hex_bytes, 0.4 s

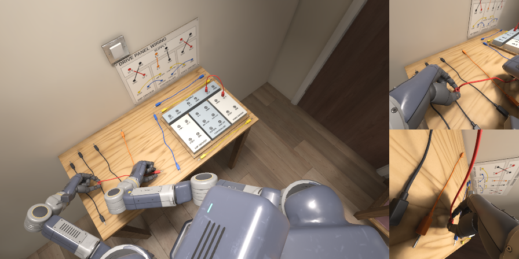R -206 939 276, 62 76 20, -31 0 95, 5, tips 15 32 125, 16 61 126, 6 43 74, -10 40 66, -21 39 60. L -428 907 221, 55 82 17, 29 0 -96, 0, tips 15 -37 125, 16 -59 125, 6 -45 63, -10 -43 57, -22 -42 51. Base. Camera 957, -3 89 45, 100 3 0

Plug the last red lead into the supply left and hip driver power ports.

825802823800800800FE88018527DE80B7A37E08008008008017FA7F27FD8007F2800800800800800800FFF800800800800800800800800800800800800800800800800800800
